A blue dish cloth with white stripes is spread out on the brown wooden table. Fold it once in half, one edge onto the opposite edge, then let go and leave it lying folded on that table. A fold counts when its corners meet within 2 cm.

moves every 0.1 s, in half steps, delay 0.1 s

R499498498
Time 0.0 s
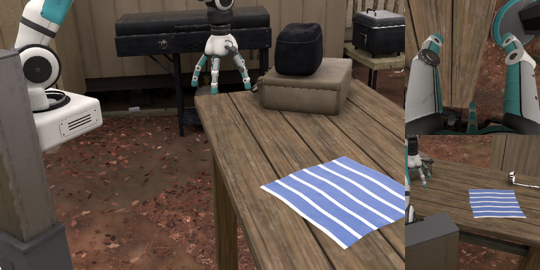C524 R511610594500600500420500560158t500410647i585472647m553573647r447573647l415472647e431497554

R505498489
R512498476500502500500
R523500460500506500500
R530500448500506500500
R537502435500508500500
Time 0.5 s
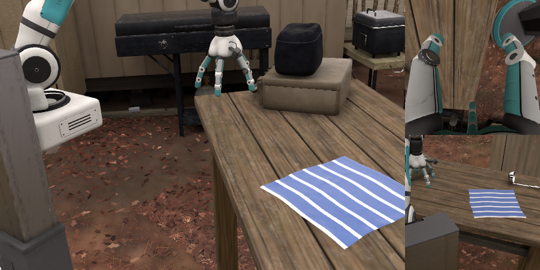C524 R514610588500600500422500562158t500410647i585472647m553573647r447573647l415472647e433497552

R544502427500510500500
R548504419500510500500
R551506412500510500500
R557510405500510498500
R561514400500512498500
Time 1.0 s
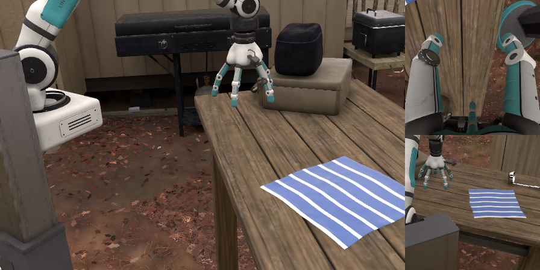C524 R527612567499600500428499569158t500410647i585472647m553573647r447573647l415472647e440500546

R561518398498512500500
R562522396498512500500
R562526396499514498500
R562532396500514498500
R559536399500512500500
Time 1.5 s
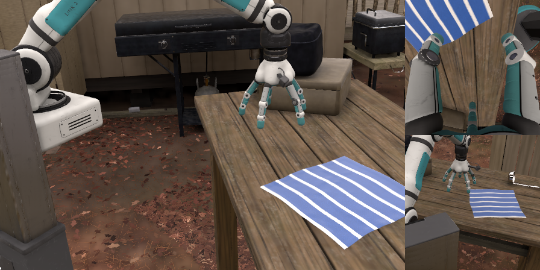C524 R545618538500600500437499577158t500410647i585472647m553573647r447573647l415472647e452509536

R555542405498512500500
R554548411499512498500
R548552417499512498500
R541554428499510498500
R537556437500510498500
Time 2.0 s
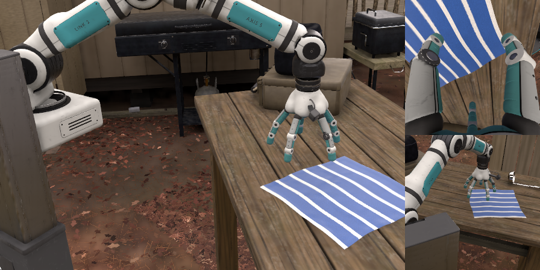C524 R560632514499600500446499584158t500410647i585472647m553573647r447573647l415472647e466528525

R529558450500510498500
R523556460499508498500
R516548471499506498500
R509538480
R503524488500504498500
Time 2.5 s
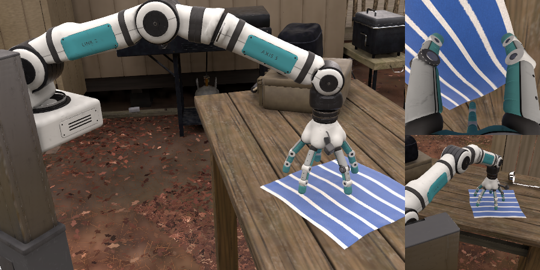C524 R567647502499600501452499588158t500410647i585472647m553573647r447573647l415472647e473546518

R499508496
R498498500498500500500
hold
hold
R498506501
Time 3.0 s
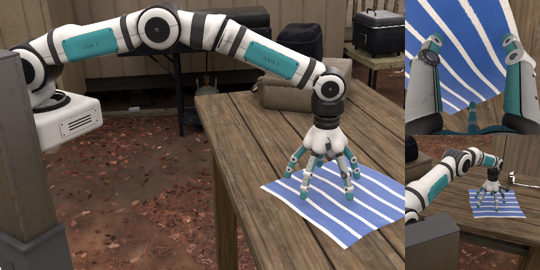C524 R568649501500600500453500588158t500410647i585472647m553573647r447573647l415472647e474550517

R497518505
R497522505
R498518501
R498510500
hold
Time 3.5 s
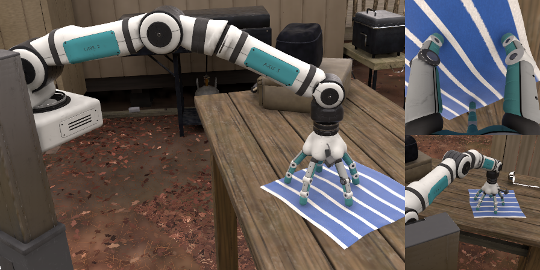C524 R568654502500600500453500588158t500410647i586472647m553573647r447573647l414472647e475552518

hold
R496502499502498500500
R494504499
hold
hold
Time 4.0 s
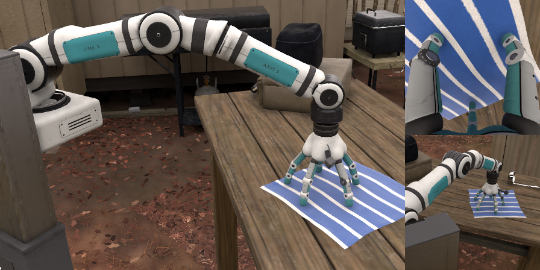C524 R568654502500600500452500588158t500410646i586472647m553573647r447573647l414472647e475553518

R490504506502504500500
R484502514502506500500
R477502525501508502500
R473502532501510502500
R469502540502512500500t500502501
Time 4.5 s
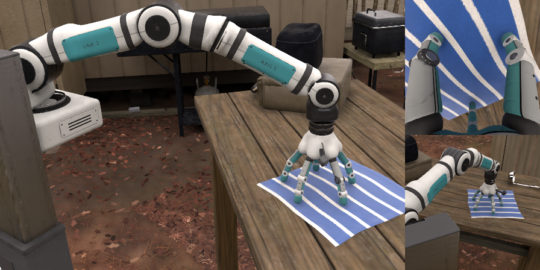C524 R564654506500600500457500590158t500409646i586472646m553573647r447573647l414472646e473547520

R466502545502512500500
R463502548502514500500t500503501
R463502548502514500500i499501500l501501500
R460502550501514502500t500503501
R460502550501514502500i499502501l500501500
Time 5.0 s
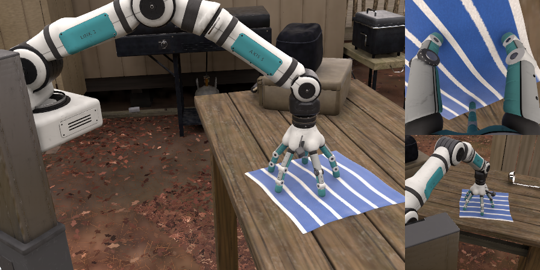C524 R557654517500600500468500595158t500409646i586472646m553573647r447573647l415472646e471538524

R463502548502514500500t500503501
R464502544502514500500
R467502541502512500500
R472502536502510500500
R476502529502508500500
